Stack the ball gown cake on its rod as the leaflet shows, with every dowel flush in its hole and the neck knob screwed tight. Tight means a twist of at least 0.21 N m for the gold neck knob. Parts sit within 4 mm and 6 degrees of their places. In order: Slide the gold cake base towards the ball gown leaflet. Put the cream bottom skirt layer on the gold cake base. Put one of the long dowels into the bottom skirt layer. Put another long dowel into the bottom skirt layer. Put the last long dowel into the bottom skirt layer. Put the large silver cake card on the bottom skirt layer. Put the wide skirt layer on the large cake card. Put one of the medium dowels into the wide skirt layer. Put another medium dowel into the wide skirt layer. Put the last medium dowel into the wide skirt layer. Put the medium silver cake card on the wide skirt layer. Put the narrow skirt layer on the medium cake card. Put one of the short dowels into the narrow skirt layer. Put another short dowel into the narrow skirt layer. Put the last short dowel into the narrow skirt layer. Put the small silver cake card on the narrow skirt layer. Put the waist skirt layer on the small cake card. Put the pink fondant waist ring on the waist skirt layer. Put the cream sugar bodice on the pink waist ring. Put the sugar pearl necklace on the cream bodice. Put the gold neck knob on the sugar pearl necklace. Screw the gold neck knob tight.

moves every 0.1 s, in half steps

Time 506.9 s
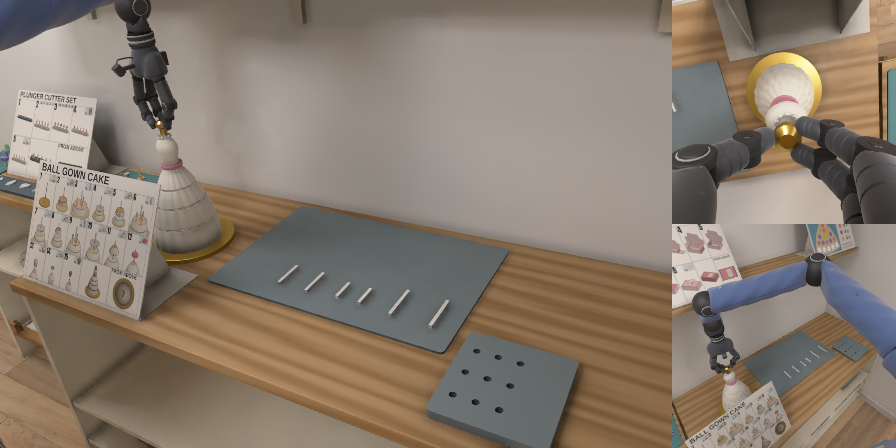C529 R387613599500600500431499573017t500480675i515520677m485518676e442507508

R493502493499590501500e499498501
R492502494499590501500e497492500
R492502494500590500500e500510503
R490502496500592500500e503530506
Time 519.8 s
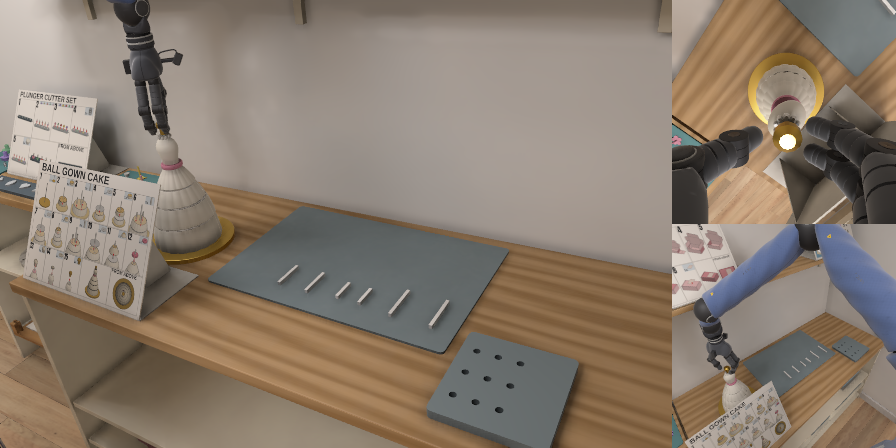C529 R386614600499600500509500400043t500467676i515532678m485532678e419469510

R493496496501396499500e463468508
R494498494501396499500e456466509
R493496496501396499500
R496496496500396500500
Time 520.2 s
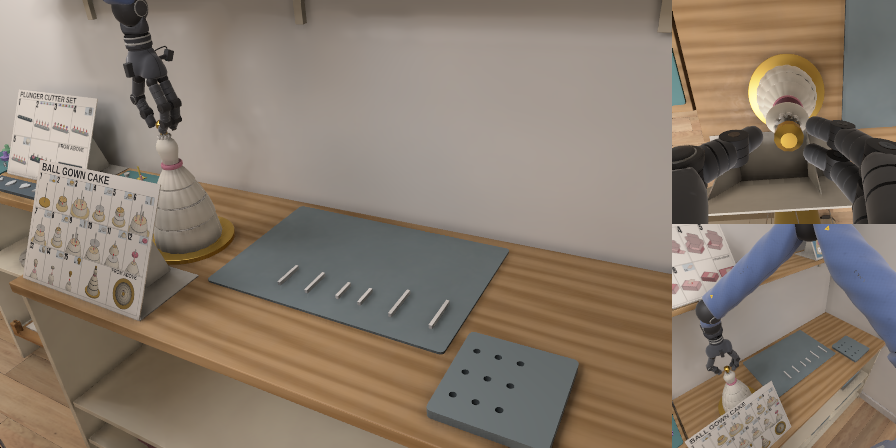C529 R385614599500600500583501443043t500467676i515531678m485532678e410461511

R496498496499396499500
R497498494501398499500
R497498494501402499500
R499496496500420500500e482492507
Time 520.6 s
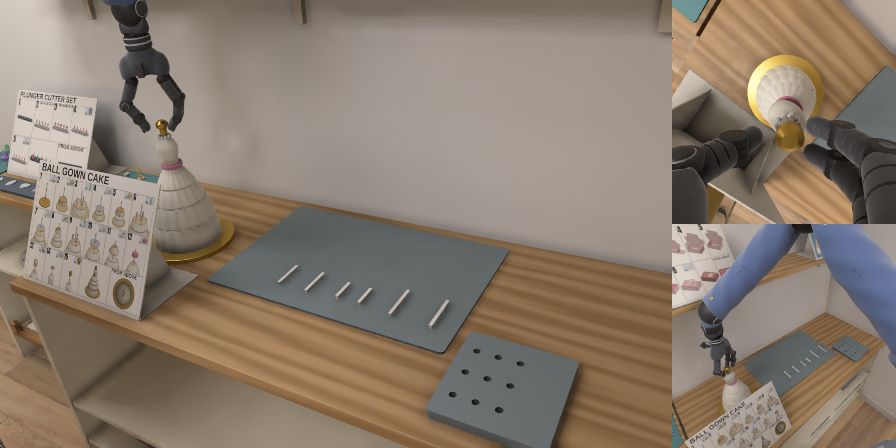C529 R385614599500600500600500506043t500467676i515531678m485532678e401454512

R497496497500456500500
hold
hold
hold
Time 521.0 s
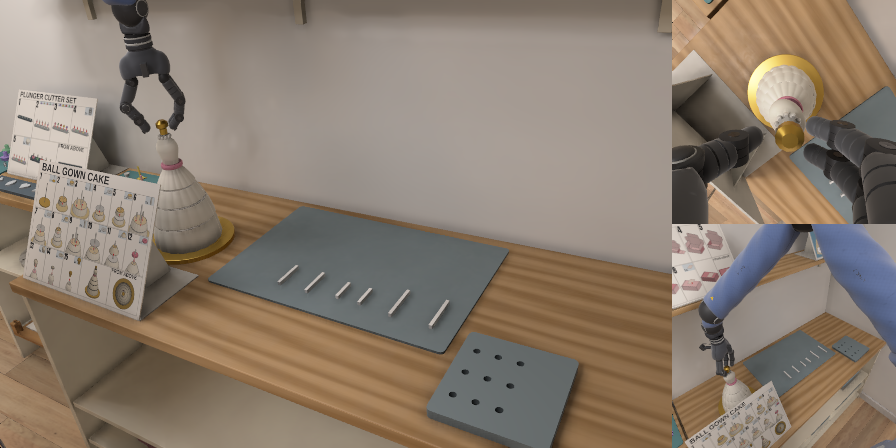C529 R385614598499600500597500526043t500467676i515531678m485532678e400454512

R494498500t500506500i500493499m500494500e511516506
R494500500500508500500t500511500i500487499m500489500e521522505
R497500500500544500500t500511500i500488500m500489500e533530502
R496498501500582500500t500501500i500499500m500500499
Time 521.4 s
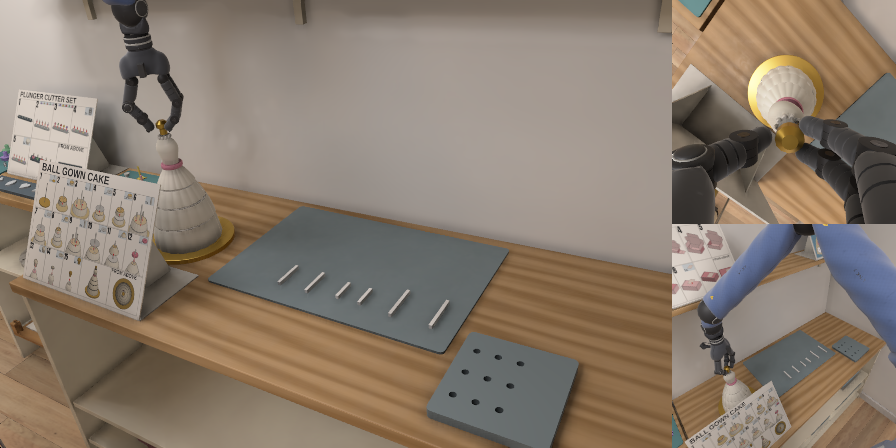C529 R385614599499600501599500512025t500476676i515525679m485523678e404456512

R496500501499602501500t500506497i500494497m500496498
R494500503499606501500t500516492i500486493m500488495
R496498501500606500500t500525488i500478491m500480493
R496496501500606500500i500479492m500484494e538542502
